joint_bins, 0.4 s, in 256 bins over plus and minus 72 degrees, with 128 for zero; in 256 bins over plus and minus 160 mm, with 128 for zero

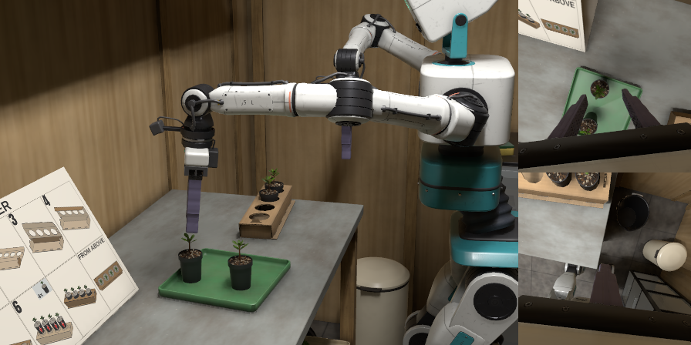R joints 116 29 -102 120 -69 80 -94, 339 -79 137, 0 0 -100, 1 -100 0, 0. L joints 113 45 -123 53 110 -81 23, 594 464 138, 11 4 -99, 34 -94 0, 72. Torso joints 345. Base. Camera 98 1765 681, 24 -92 -30, -97 -25 -3

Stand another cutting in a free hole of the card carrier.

128 128 128 128 128 128 128 0 127 127 127 123 129 128 127 144 128 128 128 128
